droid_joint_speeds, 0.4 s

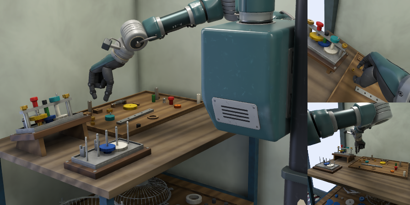R joints 109 41 -119 95 -107 43 -117, 644 -110 112, 1 14 -99, 100 8 2, 16, tips 15 25 124, 15 69 125, 6 44 74, -10 40 66, -22 39 59. Torso joints 632. Camera -471 956 518, 62 -74 -27, -77 -64 -3

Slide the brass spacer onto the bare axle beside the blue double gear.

[-0.24, -0.21, -0.04, -0.50, 0.17, -0.26, -0.26, 0.84, 0.000, 0.000, 0.000, 0.000, 0.000, 0.000, 0.000, 0.000, 0.000, 0.000, 0.000, 0.000, 0.000, 0.000, 0.000, -0.004]
